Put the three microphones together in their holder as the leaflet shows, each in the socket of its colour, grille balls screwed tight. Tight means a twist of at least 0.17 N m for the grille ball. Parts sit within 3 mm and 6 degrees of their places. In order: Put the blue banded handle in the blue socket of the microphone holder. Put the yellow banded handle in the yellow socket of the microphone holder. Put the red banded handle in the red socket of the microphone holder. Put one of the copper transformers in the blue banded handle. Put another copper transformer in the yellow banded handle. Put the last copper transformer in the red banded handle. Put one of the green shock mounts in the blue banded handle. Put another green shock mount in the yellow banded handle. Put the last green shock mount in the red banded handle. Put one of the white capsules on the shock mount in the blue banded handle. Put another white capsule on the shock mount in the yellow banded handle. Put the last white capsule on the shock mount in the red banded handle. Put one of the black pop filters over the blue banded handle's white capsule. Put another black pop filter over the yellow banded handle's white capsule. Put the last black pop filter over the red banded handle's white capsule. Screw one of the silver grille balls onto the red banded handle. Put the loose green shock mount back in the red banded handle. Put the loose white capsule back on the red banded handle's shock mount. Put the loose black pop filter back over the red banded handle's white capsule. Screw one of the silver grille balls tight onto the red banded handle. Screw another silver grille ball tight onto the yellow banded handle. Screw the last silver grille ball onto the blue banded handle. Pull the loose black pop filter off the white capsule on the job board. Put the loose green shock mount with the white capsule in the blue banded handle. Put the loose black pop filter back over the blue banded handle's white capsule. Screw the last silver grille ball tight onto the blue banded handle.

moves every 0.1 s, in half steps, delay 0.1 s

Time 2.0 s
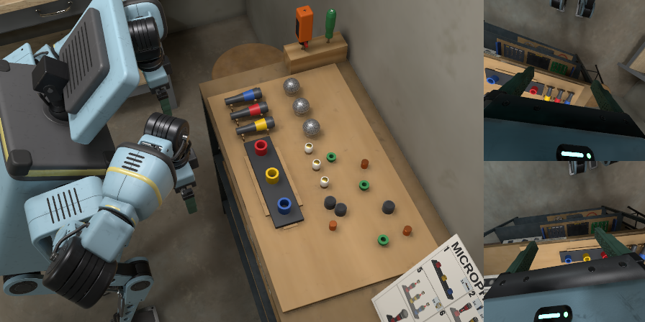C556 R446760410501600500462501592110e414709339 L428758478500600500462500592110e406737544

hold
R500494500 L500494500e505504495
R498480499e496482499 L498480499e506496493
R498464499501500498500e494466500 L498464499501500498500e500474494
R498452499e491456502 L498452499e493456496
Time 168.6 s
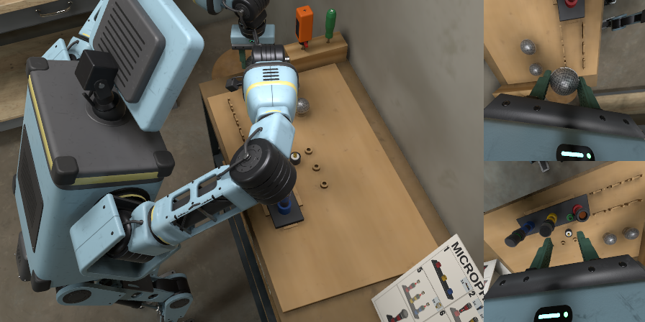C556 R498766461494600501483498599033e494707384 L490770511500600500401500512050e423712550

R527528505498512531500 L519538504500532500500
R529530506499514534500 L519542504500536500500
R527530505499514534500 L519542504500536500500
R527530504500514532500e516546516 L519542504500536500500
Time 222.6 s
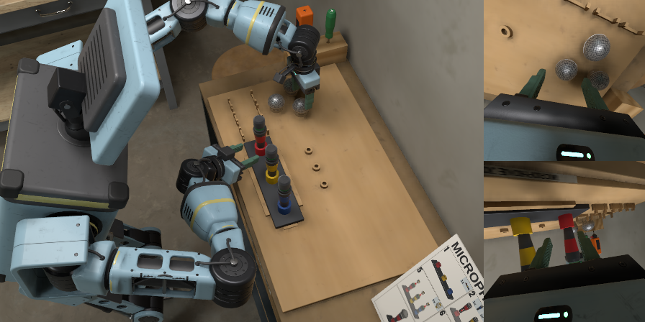C556 R484800462564545562430500572050e474762356 L521800508500600500461500592070e448731529

L500502502
hold
hold
R509504513500500500492 L500518502
R518506525 L500534502
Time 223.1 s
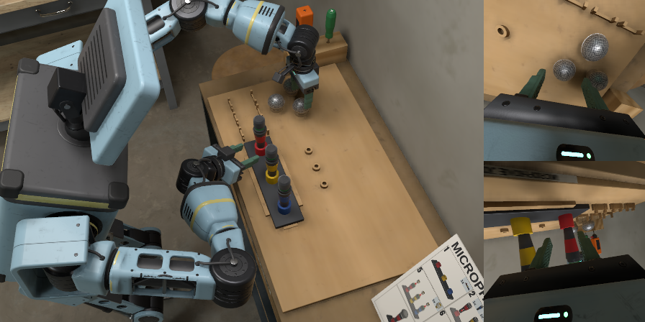C556 R485800462564545562430500572050e474763357 L521801509500600500461500592070e449732530

R523508533 L500542502
R524508535 L500540502
R523506531 L500536502
R522502526 L500528500
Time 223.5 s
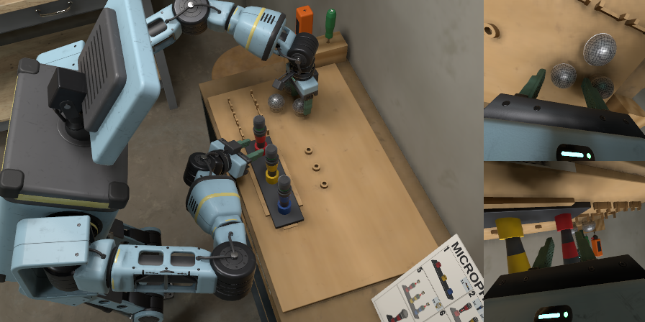C556 R490802469564546562430500572042e474764363 L521810509500600500461500592070e449736530

R521500522e501492519 L500516500
R520498519 L500506500
R512498511
hold
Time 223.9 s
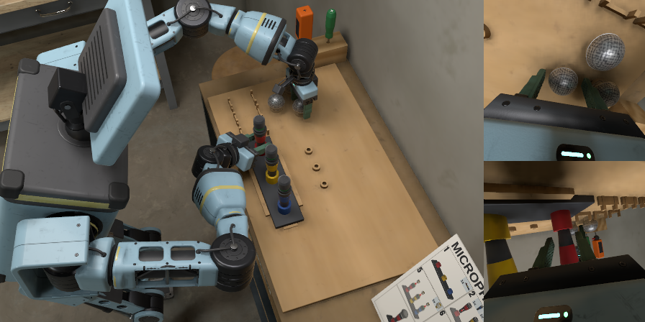C556 R494802474564546562430500572042e474763366 L521813509500600500461500592070e450737530

hold
L500500500500500500460
L500500500500500500460
L500500500500500500460
L500500500500500500460
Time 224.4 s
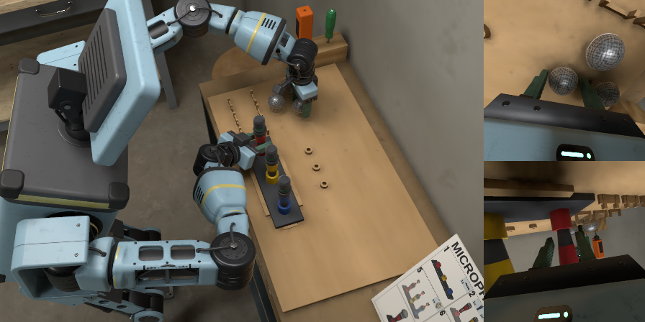C556 R494802474564546562430500572042e474763366 L521813509500600500461500592051e450737530

L500500500500500500490
L500500500500500500490
L500498500500500500490
L500484500
L500468500
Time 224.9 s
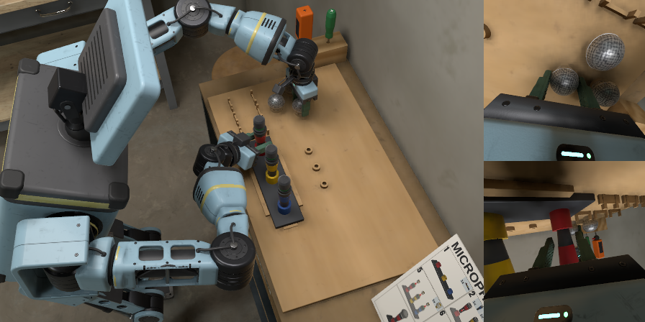C556 R494802474564546562430500572042e474763366 L521812509500600500461500592050e449737530

L500450500
L500442500
L500448500
L500462500e498474493
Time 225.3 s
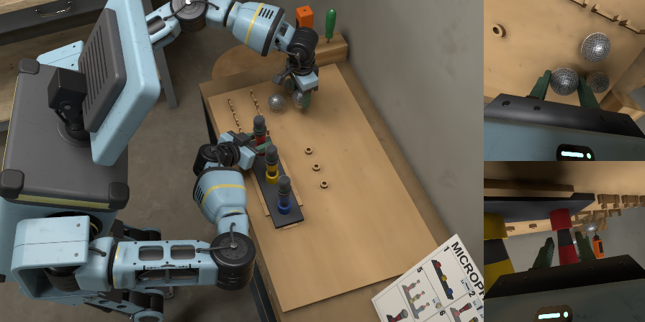C556 R494802474564545562430500572042e474763366 L521800509500600500461500592050e448732530

L500478500e499484496
hold
hold
hold
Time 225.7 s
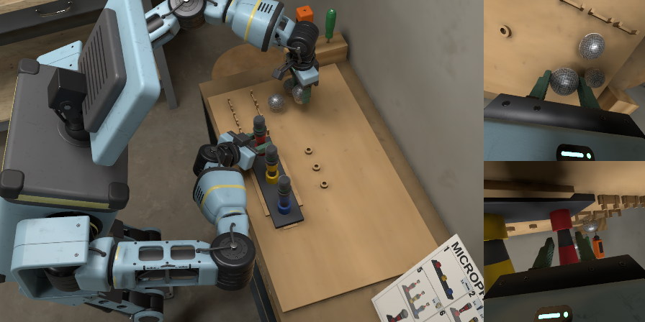C556 R494802474564546562430500572042e474763366 L521798509500600500461500592050e448730530

L494484492500492500500
R500500502500500500496 L486468482500482500500
L476452473500474500500
R498500501500500500494 L469442467500468500500
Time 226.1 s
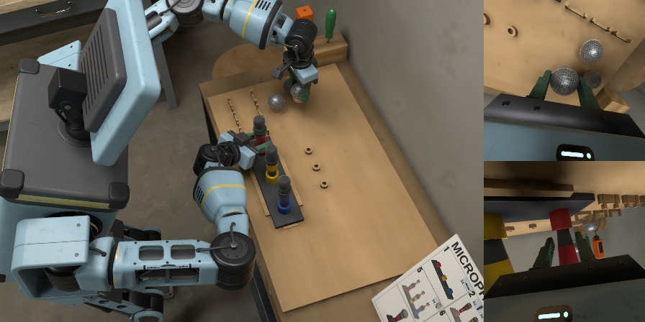C556 R494802474564546562430500572038e474763366 L518792506500600500450500587050e446725531

L468436465498464500500
R500500500500500500496 L468436463498464501500
L468436463500464502500e479450493
R500500498500500500497 L468438463500464502500e481456493
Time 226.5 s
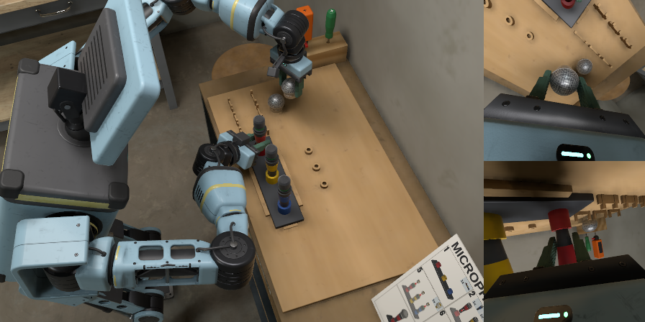C556 R494802474564546562430500572031e474763366 L511778498500600500429500570050e441715531

L465442460500464500500e483474502
R500502500500500500496 L459452457500464500500e486486507
L453466449500464500500e487482503
R500502500500500500492 L449482442500466502500e486476499
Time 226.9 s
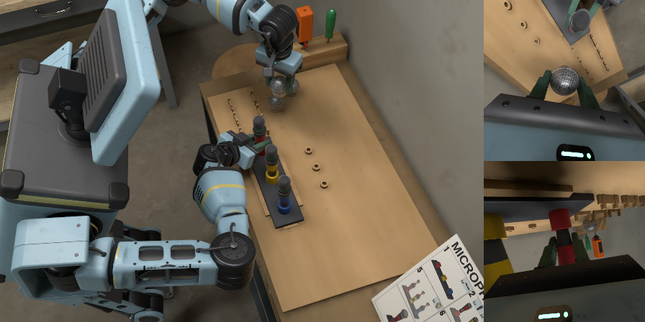C556 R494802474564545562430500572028e474763366 L502767488500600500412500548050e438710532

L449496442498470501500e490484500
R500502500500500500490 L455506450498476501500e499502504
L472510470500486500500e503510505
L489510487500494500500
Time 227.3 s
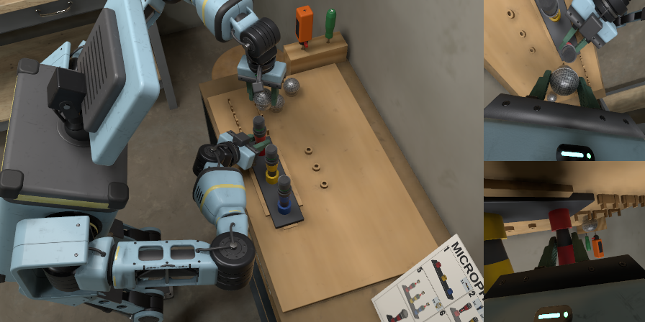C556 R494802474564545562430500572028e474763366 L492767478500600500405500532050e437709532

L495508495
hold
hold
hold
L495506486
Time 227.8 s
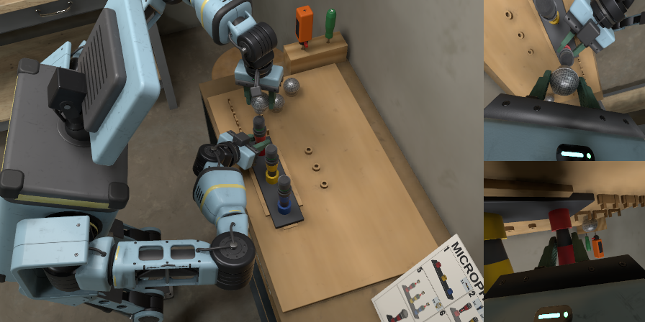C556 R494802474564545562430500572028e474763366 L492768478500600500405500531050e437709532

L490510473
L491514471
L493514480
L497514489
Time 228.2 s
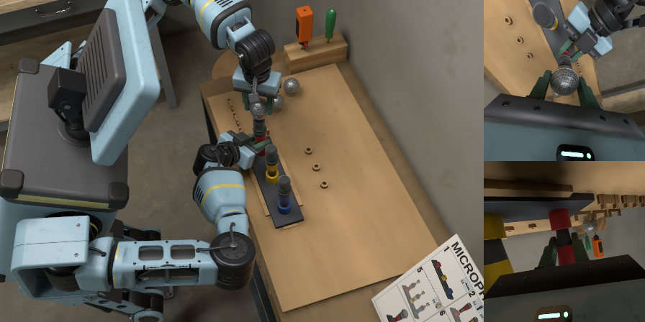C556 R494802474564545562430500572028e474763366 L490771473500600500405500531050e439710530

L499512496
L500514500
L500516502
L500522502
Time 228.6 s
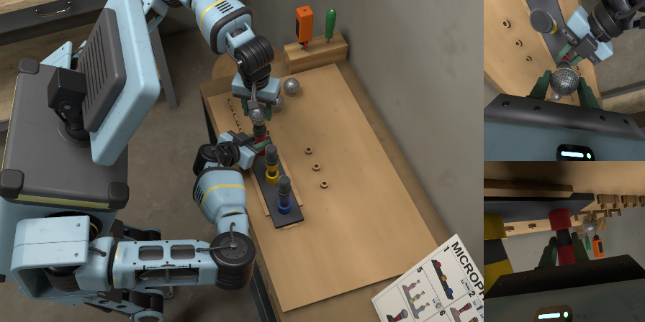C556 R494802474564545562430500572028e474763366 L490774472500600500405500531050e439711530

L500528500
L502530500
L500528500e504506499
L500524500e502504499
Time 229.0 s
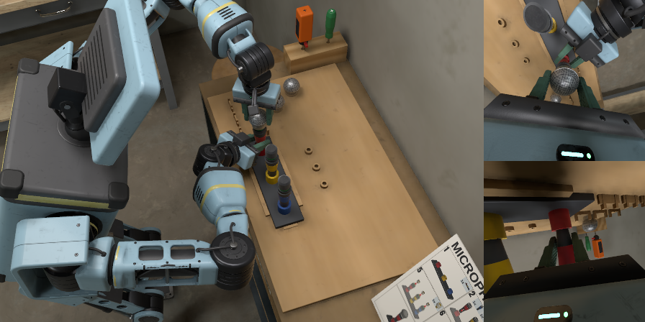C556 R494802474564545562430500572028e474763366 L490780472500600500405500531050e441713530

L500520498e502504499
L500512500
L500504500
L500504500
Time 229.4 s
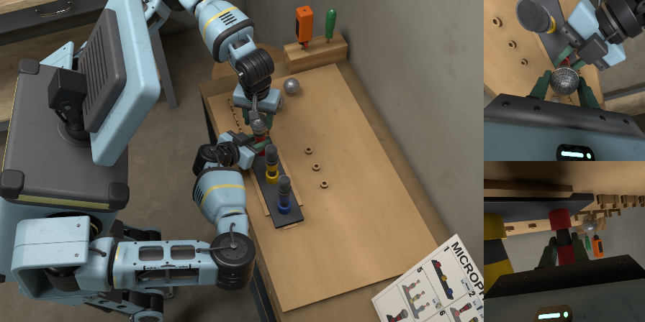C556 R494802474564545562430500572028e474763366 L490783472500600500405500531050e441714530

hold
L500504500500506500500
L500504500500534500500
L500504500500564500500
L500504500500586500500
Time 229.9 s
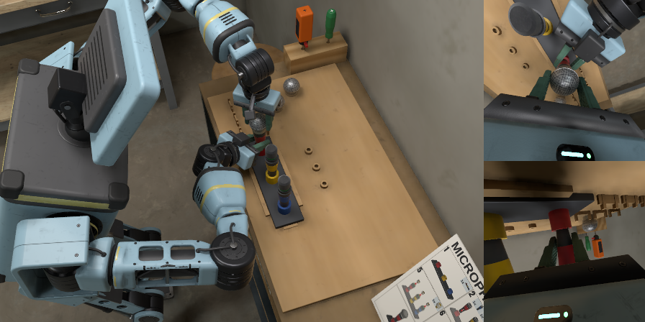C556 R494802474564545562430500572028e474763366 L490783472500600500415500553050e442715531

L500504500498598500500e504518507
R502502500500500502500 L500504498498604500500
L500504498498604500500
L500504498498604500500e504520507
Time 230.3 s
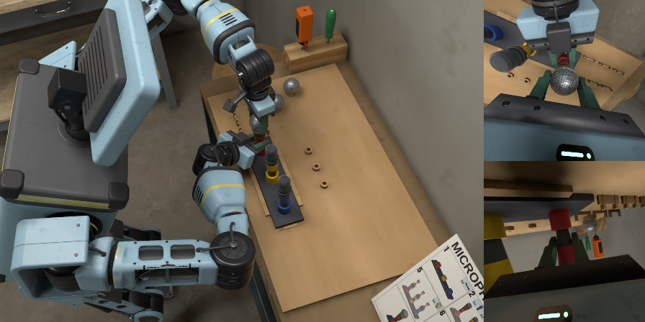C556 R494802474564545562430500572028e474763366 L490783472500600501475499597050e443719532

L500504498496604501500
L499504498496604501500e502518509
L499504496496600501500
L499504496498578501500
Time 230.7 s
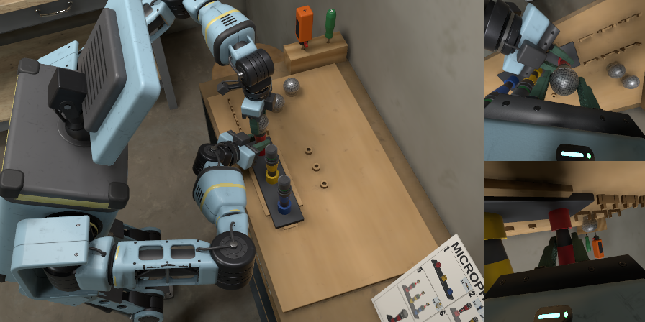C556 R494802474564545562430500572028e474763366 L490783472501600501548499587050e443722533

L499504496498552501514
L497504497497526503512
hold
hold
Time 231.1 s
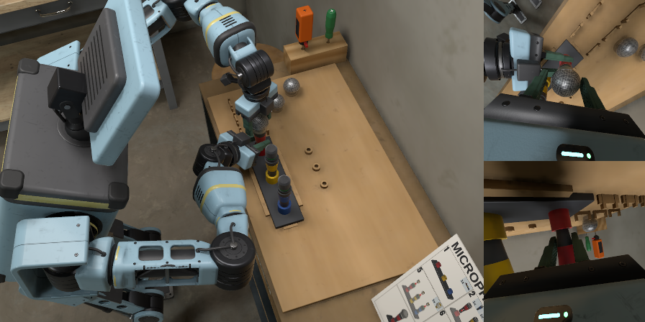C556 R494802474564546562430500572028e474763366 L490783472500600500568500573062e444724534

L502500500500498500500
L502500500500486500500
L500500500500466500500e499490496
L500500500500436498500
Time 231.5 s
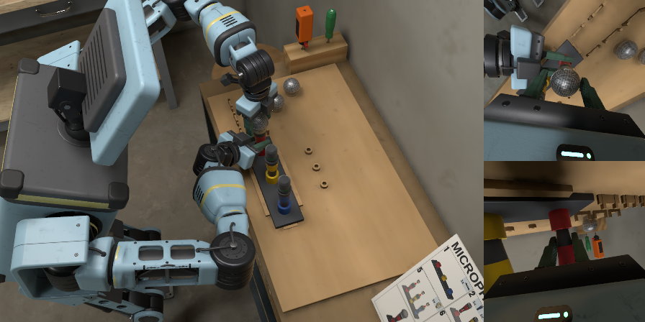C556 R494802474564546562430500572028e474763366 L490783472500600500558500581062e443724533

L500500500502410499500
L500500498500398500500e498482493
L500500498498396500500
L502498500500396500500e496480493
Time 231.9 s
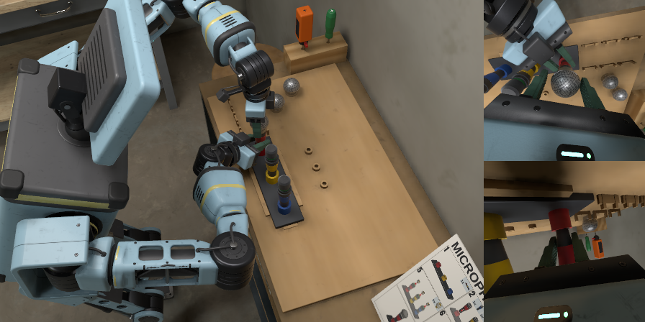C556 R494802474564546562430500572028e474763366 L490783472500600500489500599062e443720532

L500502502500394500500
L500500500500396500500
L500500500498396500500e493478494
L502498500499396498500
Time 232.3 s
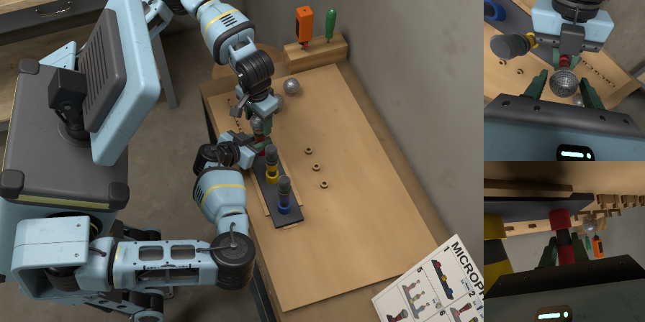C556 R494802474564546562430500572028e474763366 L490783472500600500421500562062e442716531

L500498500500396498500
L500500500500396500500e494478490
L500500500500396500500
L502500500500396500500
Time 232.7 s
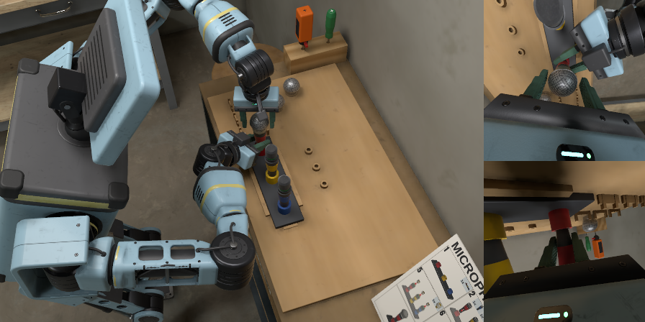C556 R494802474564545562430500572028e474763366 L490783472500600501401500488062e441711529

L502500500498396500500e493476488
L500500500498396500500e495488495
L500500500500396500500
L500502502500396500500e500500500
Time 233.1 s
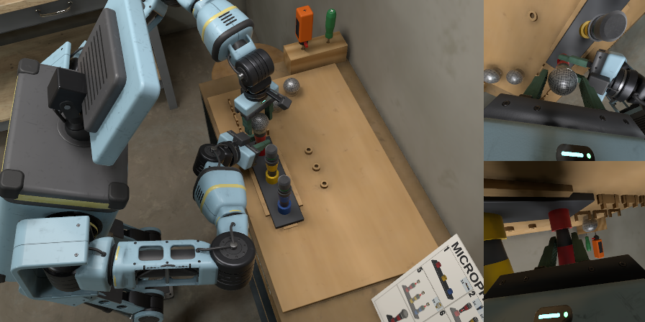C556 R494802474564545562430500572028e474763366 L490783472500600500439500421062e440708527

L500498500500396498500e500500502
L500500500500396500500e501504502
L500500500500396500500e502502500
L500500500500396500500
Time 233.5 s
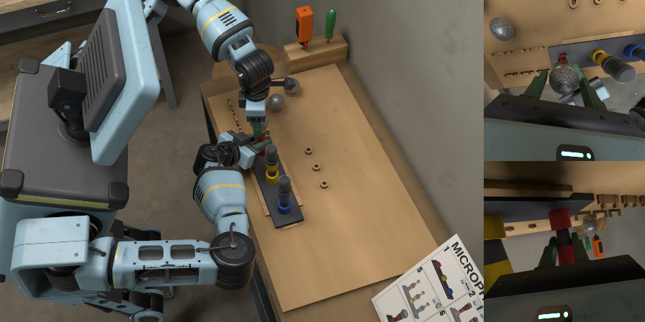C556 R494802474564545562430500572028e474763366 L490783472500600501513501401062e440709527

L500500500500396500500e500500500
L500500500500394500500
L500500500500396500500e501506502
L500500500500396498500
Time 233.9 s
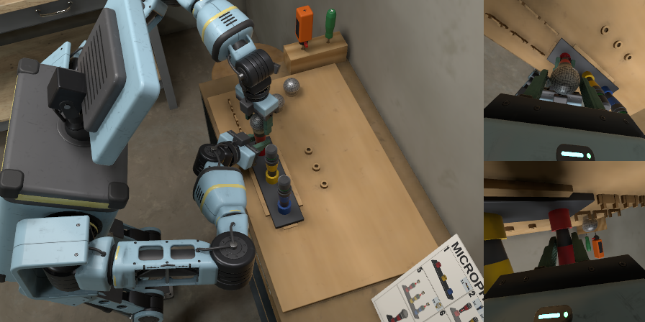C556 R494802474564545562430500572028e474763366 L490783472500600501580500440062e440708527

L502502500500396500500e501504502
L502498500500396500500
L500500500500400500500
L500500500500418500500
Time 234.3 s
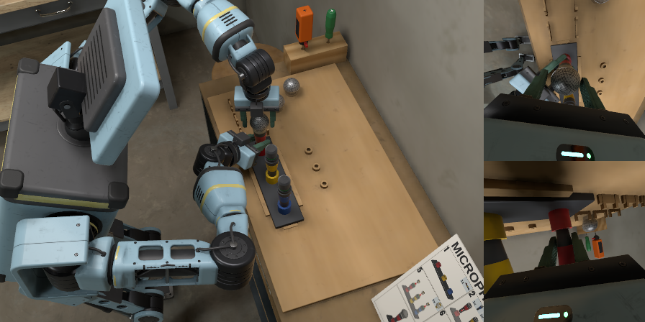C556 R494802474564545562430500572028e474763366 L490783472500600501599500513062e440707526

L500500500500440500500
L500500500500468500500
L500500500500490500500
hold
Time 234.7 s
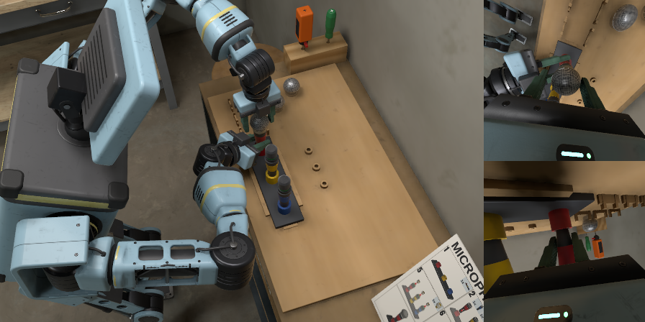C556 R494802474564545562430500572028e474763366 L490783472500600501591500541062e439705525

L500500500500500500460
L500500500500500500460
L500500500500500500460
L500502500500502500460
